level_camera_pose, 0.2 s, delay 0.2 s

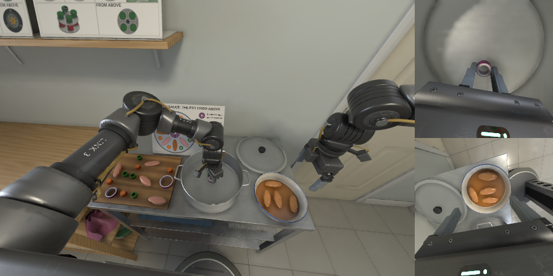R 358 437 272, 0 100 0, -12 0 -99, 110. L 21 617 352, 0 100 0, -51 0 86, 32. Base. Camera 664, 0 70 72, 100 0 0
R589609318500600500488500401110 L505654338500600500449500586032 B500500500

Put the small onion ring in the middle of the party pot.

L505656338500600500449500586026
